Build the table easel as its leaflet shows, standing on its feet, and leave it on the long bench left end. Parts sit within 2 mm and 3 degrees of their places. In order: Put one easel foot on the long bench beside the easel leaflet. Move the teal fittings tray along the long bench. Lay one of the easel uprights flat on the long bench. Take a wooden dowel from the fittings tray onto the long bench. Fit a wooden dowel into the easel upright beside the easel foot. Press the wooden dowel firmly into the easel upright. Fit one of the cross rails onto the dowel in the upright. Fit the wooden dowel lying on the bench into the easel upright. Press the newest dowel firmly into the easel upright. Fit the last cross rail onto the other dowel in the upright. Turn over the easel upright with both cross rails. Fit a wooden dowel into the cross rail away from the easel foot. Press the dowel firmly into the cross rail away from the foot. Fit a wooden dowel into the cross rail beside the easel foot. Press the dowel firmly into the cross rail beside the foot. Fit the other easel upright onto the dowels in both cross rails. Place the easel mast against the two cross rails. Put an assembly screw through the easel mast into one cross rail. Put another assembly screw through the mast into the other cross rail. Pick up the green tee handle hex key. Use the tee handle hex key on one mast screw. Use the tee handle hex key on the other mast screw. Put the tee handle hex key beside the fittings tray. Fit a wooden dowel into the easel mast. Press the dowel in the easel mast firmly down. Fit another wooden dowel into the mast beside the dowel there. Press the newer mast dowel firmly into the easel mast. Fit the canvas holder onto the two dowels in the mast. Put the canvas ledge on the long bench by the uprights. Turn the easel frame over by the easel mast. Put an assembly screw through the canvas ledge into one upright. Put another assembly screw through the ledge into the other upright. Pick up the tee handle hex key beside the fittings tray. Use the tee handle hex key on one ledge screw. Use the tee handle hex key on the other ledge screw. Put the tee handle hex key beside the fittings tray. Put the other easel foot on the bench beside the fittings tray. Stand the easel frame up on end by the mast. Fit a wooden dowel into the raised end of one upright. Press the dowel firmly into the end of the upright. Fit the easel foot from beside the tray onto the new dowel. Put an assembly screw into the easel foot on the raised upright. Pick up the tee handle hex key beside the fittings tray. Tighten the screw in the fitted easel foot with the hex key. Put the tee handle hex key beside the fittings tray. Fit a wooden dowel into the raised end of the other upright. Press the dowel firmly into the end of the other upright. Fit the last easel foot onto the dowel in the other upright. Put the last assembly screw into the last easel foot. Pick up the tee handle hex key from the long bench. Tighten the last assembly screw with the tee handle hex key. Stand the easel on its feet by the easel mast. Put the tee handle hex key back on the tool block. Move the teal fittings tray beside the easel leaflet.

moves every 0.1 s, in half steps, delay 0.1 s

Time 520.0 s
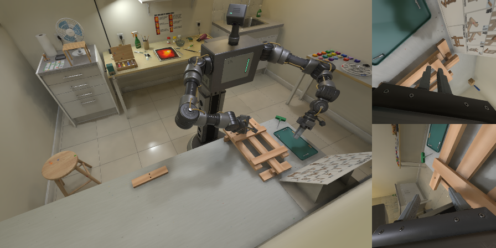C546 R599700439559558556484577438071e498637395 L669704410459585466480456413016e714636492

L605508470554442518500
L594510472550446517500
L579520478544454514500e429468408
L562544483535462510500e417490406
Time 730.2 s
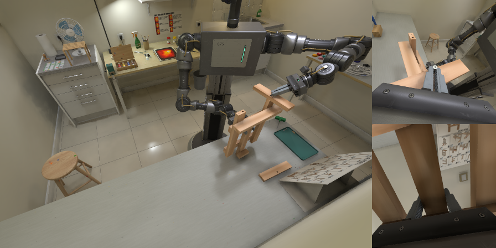C546 R588679405550498413587500550048e492684474 L605626421414551506507500600006e712589462

L500500500
hold
hold
L500500500500500500523
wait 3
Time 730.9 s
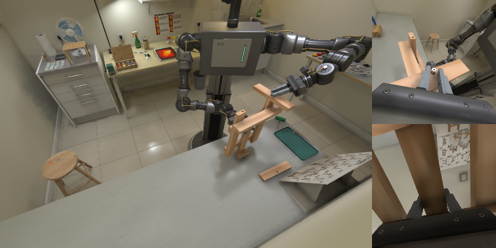C546 R588679405550498413587500550048e492684474 L605627421414551506507500600029e713590462

hold
hold
L498494498
L498486498
L498472498
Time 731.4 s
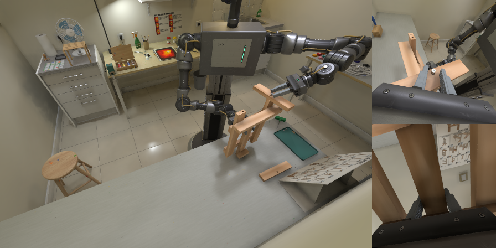C546 R588679405550498413587500550048e492684474 L605625421414551506507500600029e712589462

L500458500
L506450503
L513446506498498500500
L530478515498494502500
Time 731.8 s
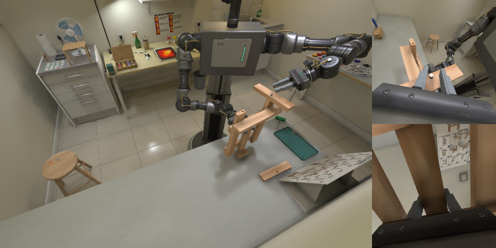C546 R588679405550498413587500550048e492684474 L606617421415552506507500600029e713587462

L550534529497490504500
L564580538499488506500
L570594541499488506500
L570596541497488506500
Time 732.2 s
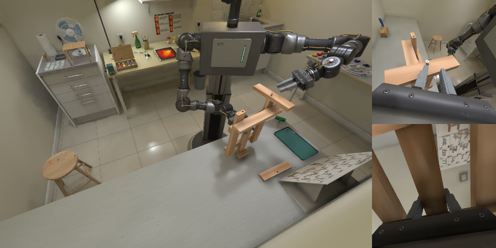C546 R588679405550499413587500550048e492684474 L616625427413549499500502600029e719592474

L568596543497486506500
L568594543497486504500
L568594543497486504500
L568594541497486504500e507518587
